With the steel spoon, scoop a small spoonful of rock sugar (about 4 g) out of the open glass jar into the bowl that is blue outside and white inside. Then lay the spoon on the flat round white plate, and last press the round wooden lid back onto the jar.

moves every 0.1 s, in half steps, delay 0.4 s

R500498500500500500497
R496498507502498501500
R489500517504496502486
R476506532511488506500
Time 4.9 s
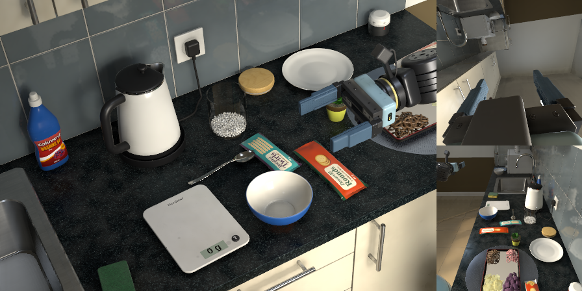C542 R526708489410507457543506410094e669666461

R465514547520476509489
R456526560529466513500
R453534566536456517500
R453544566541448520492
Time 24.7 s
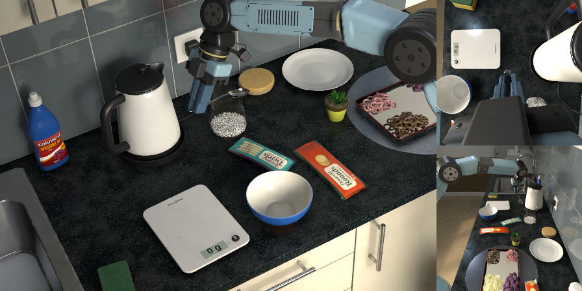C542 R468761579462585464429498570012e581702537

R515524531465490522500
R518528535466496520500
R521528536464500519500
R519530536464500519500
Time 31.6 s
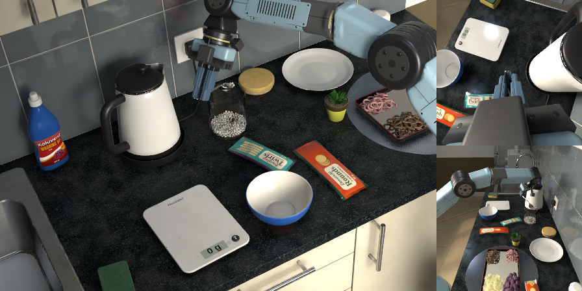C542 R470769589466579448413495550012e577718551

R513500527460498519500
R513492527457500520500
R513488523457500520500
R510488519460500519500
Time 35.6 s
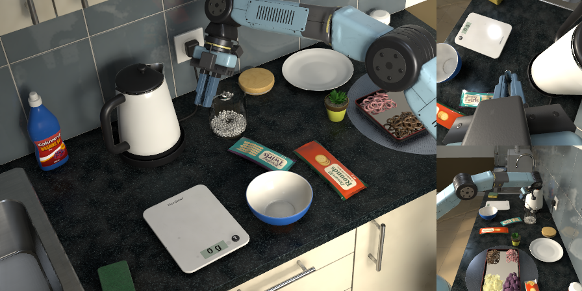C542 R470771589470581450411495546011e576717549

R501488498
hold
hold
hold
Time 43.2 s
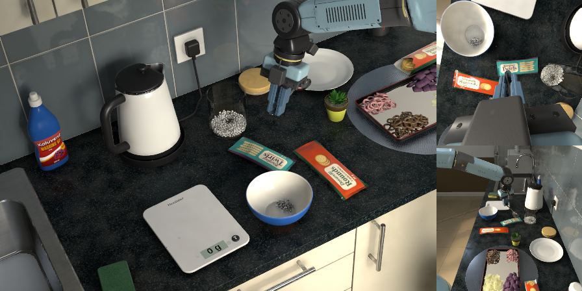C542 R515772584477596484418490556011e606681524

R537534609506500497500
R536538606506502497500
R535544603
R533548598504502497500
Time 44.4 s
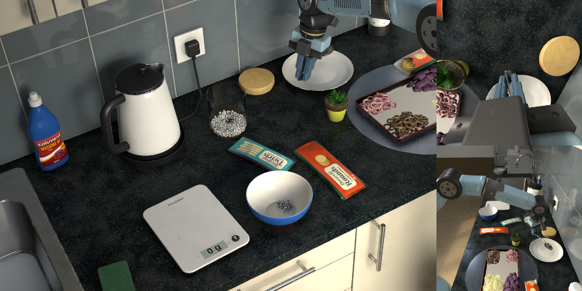C542 R536799645482598493418489556011e602709560

R501512503
R500506500
R500504500500500500517
hold
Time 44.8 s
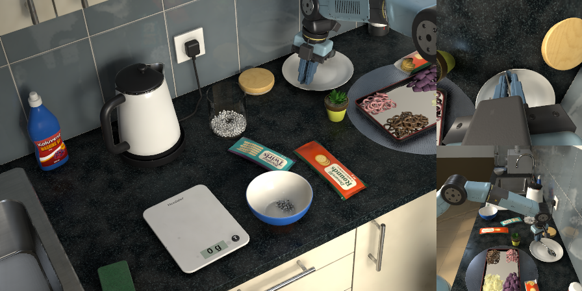C542 R537806649482598493418489556011e601713563

hold
hold
hold
hold
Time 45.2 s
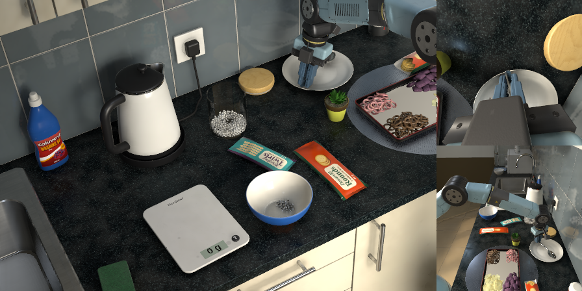C542 R537808649482598493418489556015e601714563

hold
hold
R500490500
R500482500500502500511
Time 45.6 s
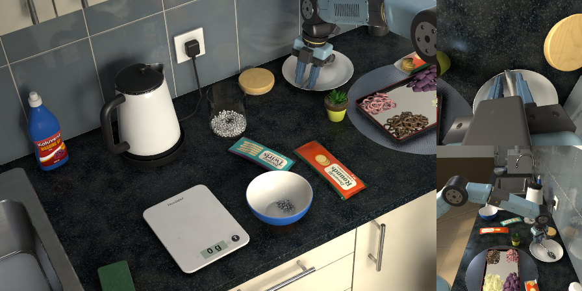C542 R537808649482598493418489556028e601714563

R498472499500506500500
R492464498498510499521
R485460499497522501500
R479462498497536501521
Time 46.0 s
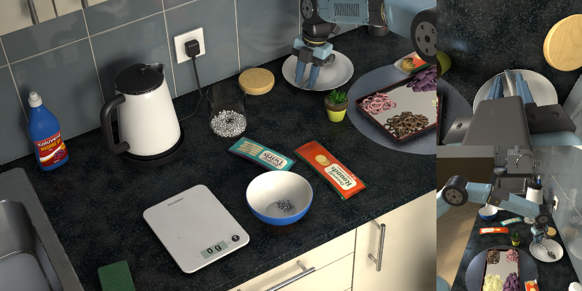C542 R537807649482598493418489556028e601713563

R477468497495550502500
R472474496494558503512
R471480498494562503500
R472484496494564503508
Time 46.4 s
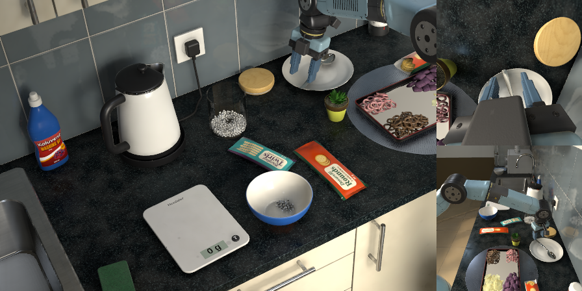C542 R534799649481598495428490569055e600711560

R472490496495566504500
R473490499497566505508
R473492499497566505500
R475492500496566507509
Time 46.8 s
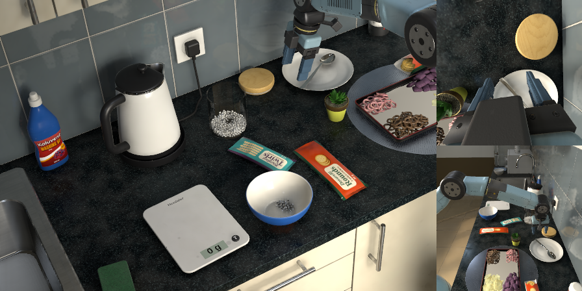C542 R528796648477597499466493594075e595709556

R474494497498564508500
R476496498499564506503
R475498500499566506500
R475500500501566507500
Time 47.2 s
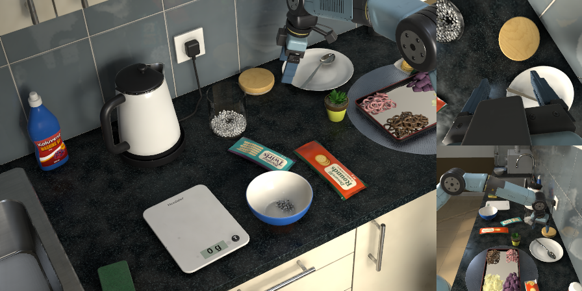C542 R522794648475596509515495599091e589707550

R476504498501564507500
R476506498502560505500
R478510499503552504500
R479510498503542504500
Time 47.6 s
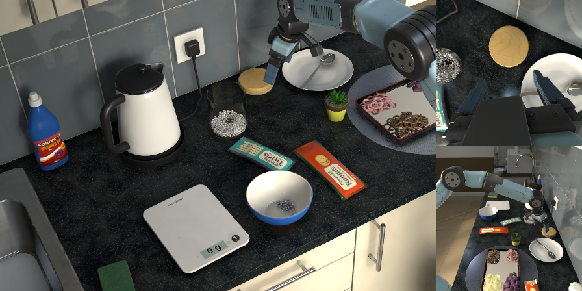C542 R517795648477595520559497581094e582707543

R487510500503526504500
R491508500502514501500
hold
hold
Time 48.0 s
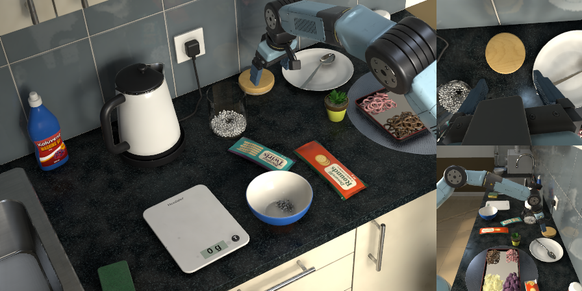C542 R512797647483594529585499552094e572709537

hold
R500498500
hold
hold
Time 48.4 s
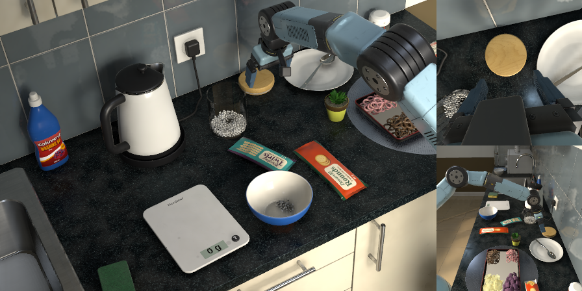C542 R511798647485594530588499547094e570711536

R500504500
R498512504499500502500
R497522505
R495530509
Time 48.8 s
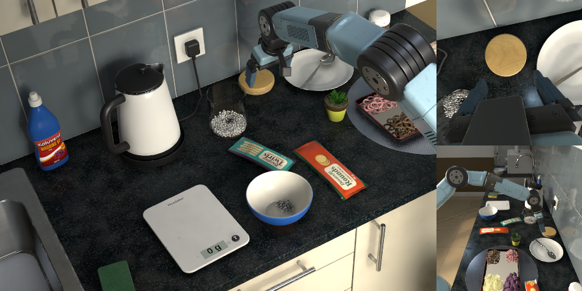C542 R511799647485594530588499547094e570711536

R493536510
R493536512
R495528513
R495520513
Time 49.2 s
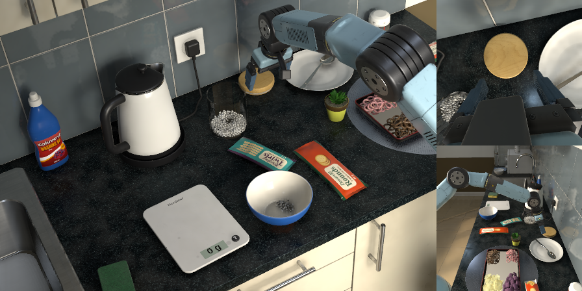C542 R510804648484594530588500547094e569713538

R493508512
R493504512
R495500509
R497496505
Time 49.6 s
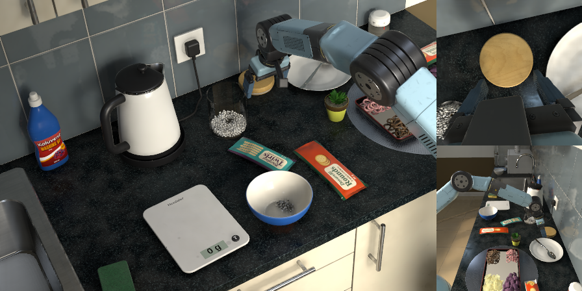C542 R508810651484594530588500547094e567718541

hold
hold
R502496501502500501490
hold
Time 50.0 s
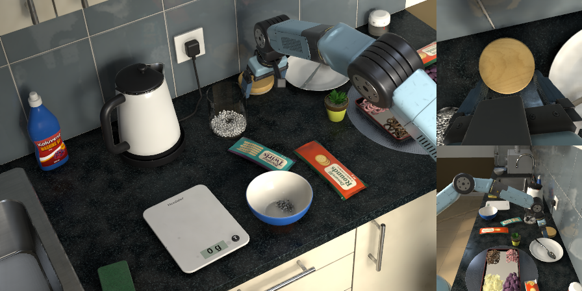C542 R507811653484594530588500547094e566720543

hold
hold
hold
hold
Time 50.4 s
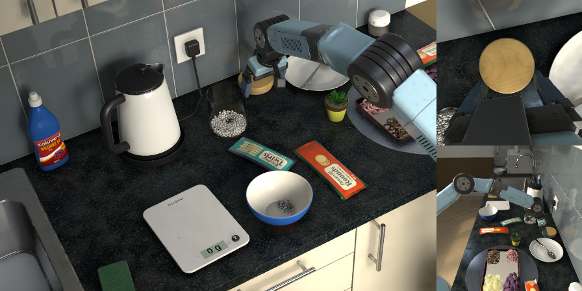C542 R507811653484594531588500547093e567720542

R500490500
R500482500
R500468500
R502460501
R502454501
R502456501
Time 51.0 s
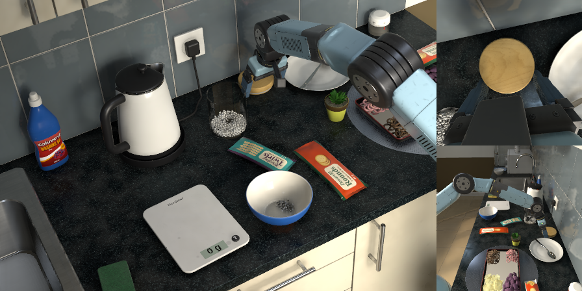C542 R507810653484594531588500547093e567720542

R500464500
R500476500
R500488500
hold
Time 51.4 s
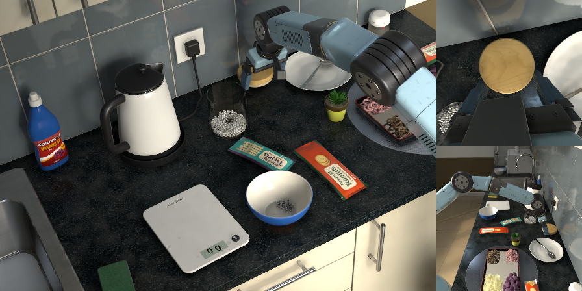C542 R507802653484594531588500547093e568717541

R502496501
hold
R501494498
R500486496
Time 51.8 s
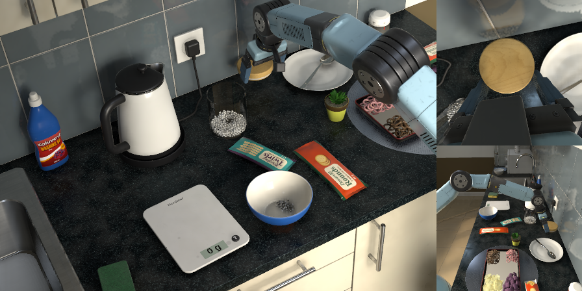C542 R507799653484594531588500547093e569716541

R498474492
R493454483
R490438472
R486422454500496500500
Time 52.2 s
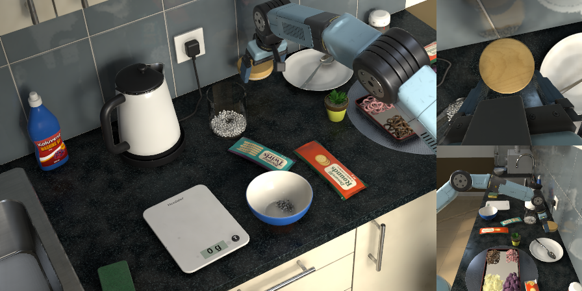C542 R507798653484594531588500547093e569716540

R481416442498492499500
R476418428498488499500
R472430421500484500500
R469442410500478500500
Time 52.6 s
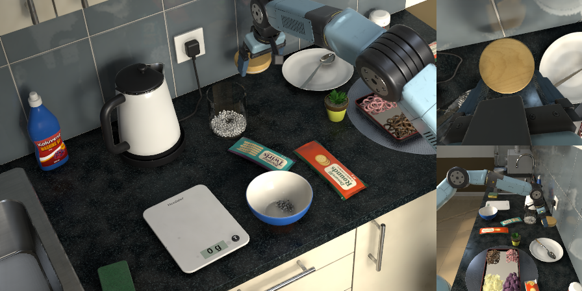C542 R505786647483594531588500548093e570709535

R468458408500474500500
R469480410499474502500
R471500419499476502500
R478518436498480499500
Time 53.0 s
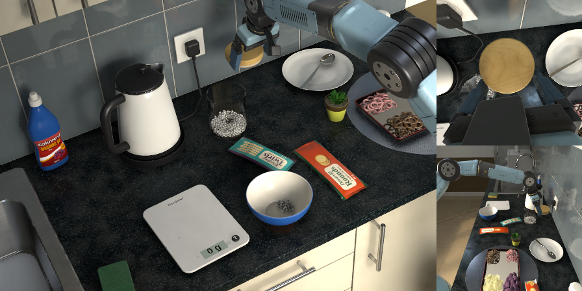C542 R499772630480594528582500558093e574699523

R485524453500484500500
R491522475
R498512487500496500500
R500506496
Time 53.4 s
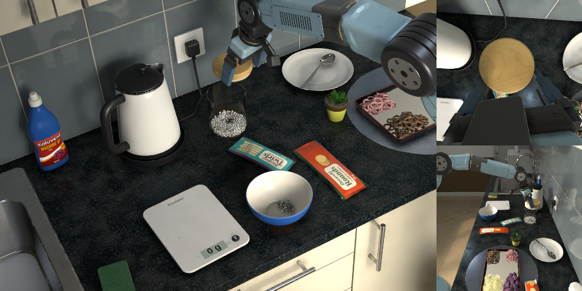C542 R493771613475594524570500571093e577692515

hold
hold
hold
R499500502496500498500
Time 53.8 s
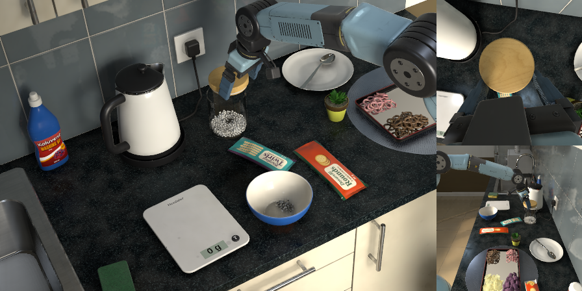C542 R492775609474594523567500574093e577692514

R499504502496500495500
R496512503495502493500
R495516502493502492500
R493518505492500493500
R494516506494500494500
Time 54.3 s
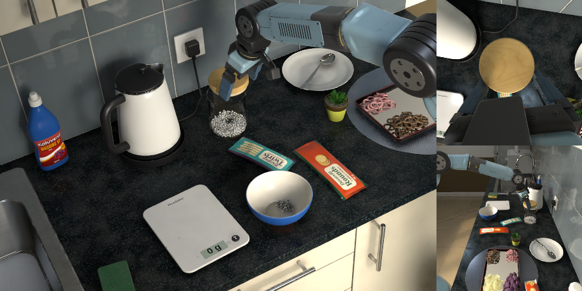C542 R492776609475594522567501574093e576693515

R493512508
R493510508502500501500
R497508505504500505500
R498506504507500508500
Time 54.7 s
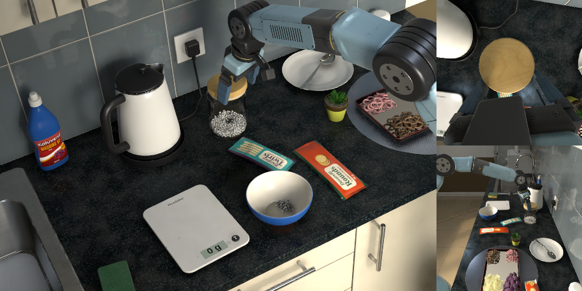C542 R490780610480597517567501574093e572697518

R499504502507500508500
R500502500507500508500
R500504500506500506500
R501502498503500504514
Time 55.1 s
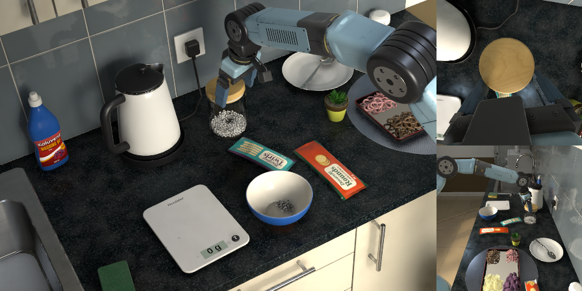C542 R489783611479596518567500574092e572698518

R500498500
hold
hold
hold
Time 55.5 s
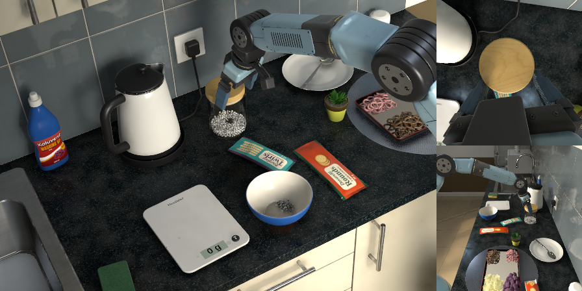C542 R489784611475594523567500574092e573696517

hold
hold
R504496497
R507496495
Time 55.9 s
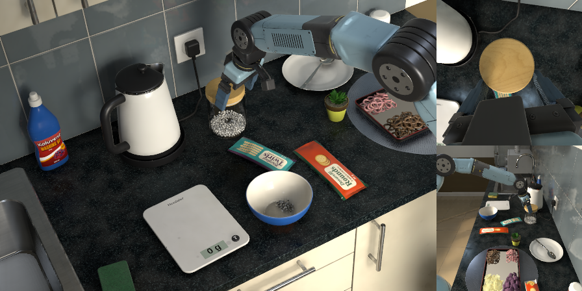C542 R489784611474594523568501574094e573696517

R511490492
R512484491
R509474491
R505470496
R494468506
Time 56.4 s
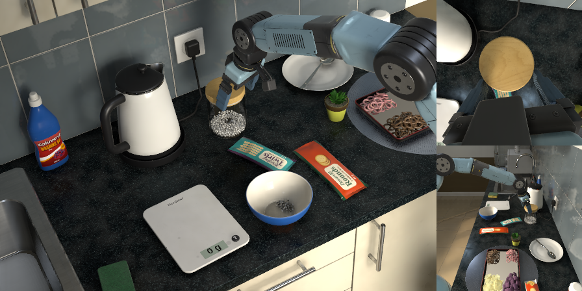C542 R490784610474594523567501574094e574695516

R485472515500500500466
R475482525
R470490529
R468500530
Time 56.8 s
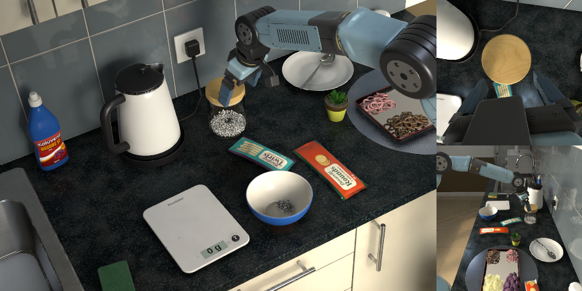C542 R491779609474594523567501574094e576693515

R472504526
R481512519
R490516510
R495514504
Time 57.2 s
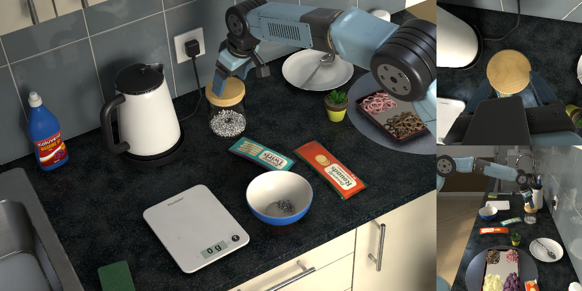C542 R485777615474594523567501574069e571699519

R499514502
R499518502
R499518502
hold
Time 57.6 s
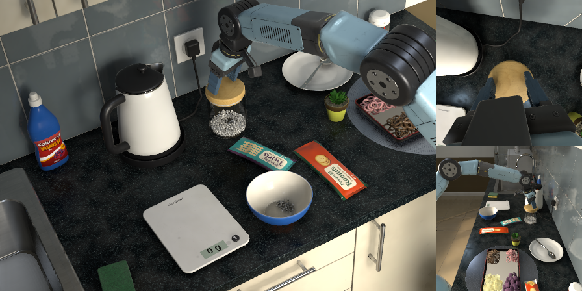C542 R482779617474594523568501574060e569702522

hold
R499510502
R499500502498500499512
R501482498
R506460494500500500533
R517438486
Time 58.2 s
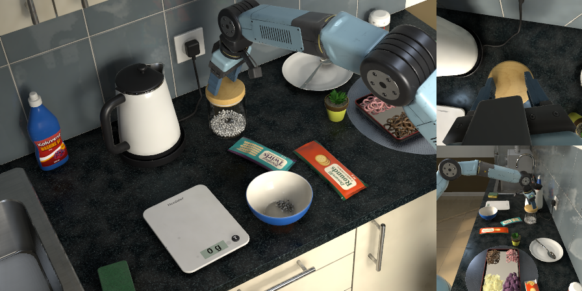C542 R482780617474594523568500574060e569702522

R528432479500498500521
R541430466
R551436457500500500500
R560444448
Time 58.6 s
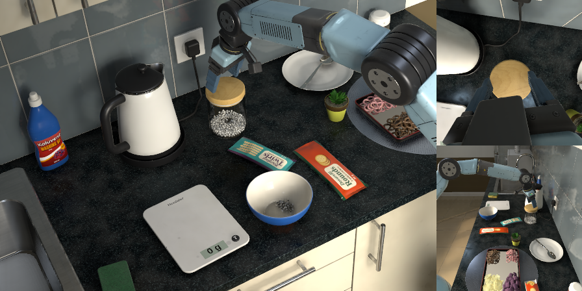C542 R483773616475594523568500574082e570700520

R565456447
R561466447
R554476452
R540484465
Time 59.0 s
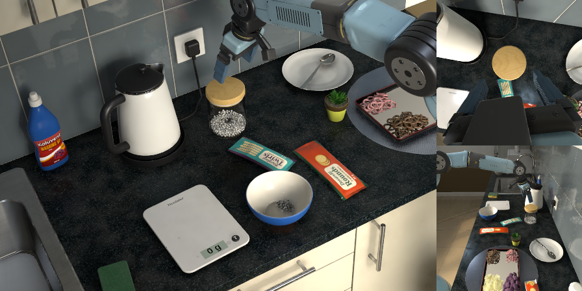C542 R493760607474594523567500574094e581688512

R528488479
R514494492
R505496496
hold
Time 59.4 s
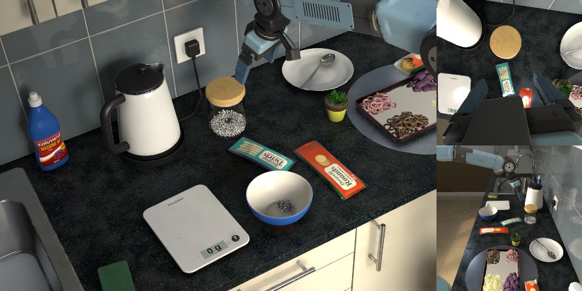C542 R504755597474594523567500574094e592679503

hold
hold
hold
hold
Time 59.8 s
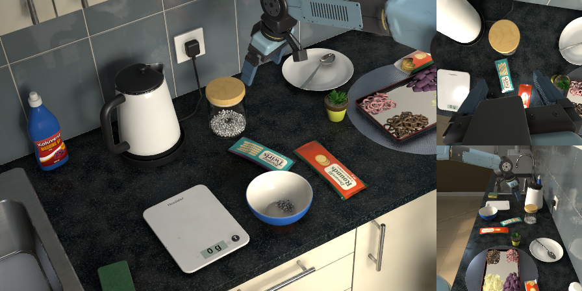C542 R506755596475594523567500574094e593678501

hold
hold
hold
hold
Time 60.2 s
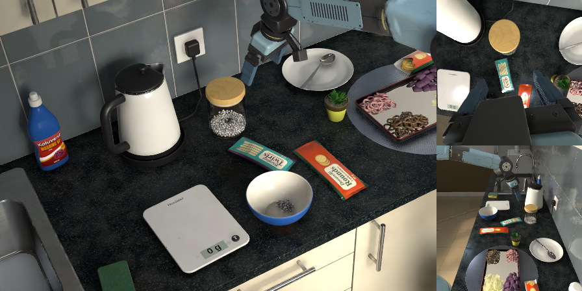C542 R506755596475594523567500574094e593678501

hold
hold
hold
hold
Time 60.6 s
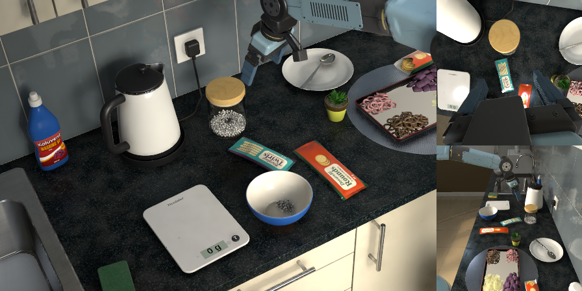C542 R506755596475594523567500574094e593678501

done
